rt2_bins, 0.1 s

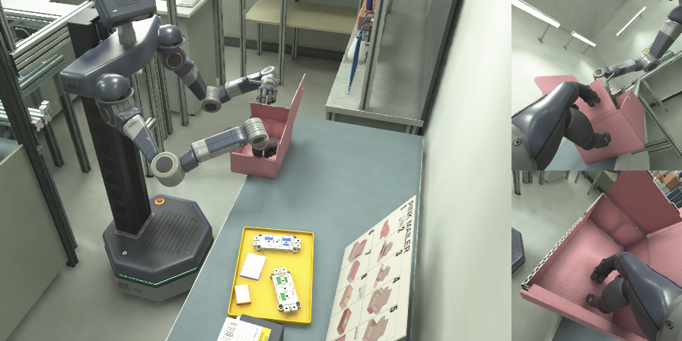R 548 -85 867, 1 -4 -100, 1 100 -4, 27, tips 15 26 125, 24 67 124, 6 69 125, -10 40 66, -22 39 59. L 488 123 948, 15 -81 -57, -11 56 -82, 60, tips 15 -9 124, 24 -84 125, 6 -84 125, -10 -40 66, -21 -39 59. Base. Camera 930 -1376 1954, -23 73 -64, 95 30 0

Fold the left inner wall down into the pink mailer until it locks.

0 128 128 128 128 128 128 152 128 128 128 128 128 128 128 128 128 128 128 128 128 128 128 131 121 127 138 129 119 91 128 128 128 128 128 128 128 128 128 128 128 128 128 128 128 128 128 128
